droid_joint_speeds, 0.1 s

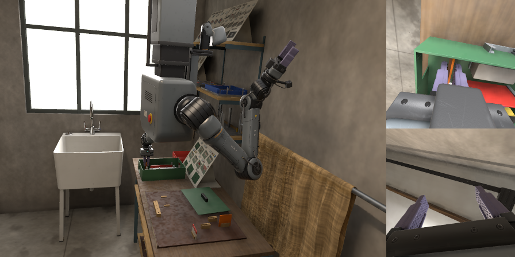R joints 42 7 -21 136 49 -5 -39, 395 -308 962, 26 -46 85, 53 80 27, 94. L joints 8 35 81 32 6 -68 -3, 119 791 64, 0 0 -100, 100 -8 0, 15. Torso joints 666. Base. Camera -411 -1240 914, 39 89 -25, 92 -38 8

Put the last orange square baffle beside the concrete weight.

[0.00, 0.00, 0.00, 0.00, 0.00, 0.00, 0.00, 0.00, -0.03, -0.16, -0.01, 0.46, 0.05, -0.30, -0.03, 0.84, 0.001, 0.000, 0.000, 0.00]
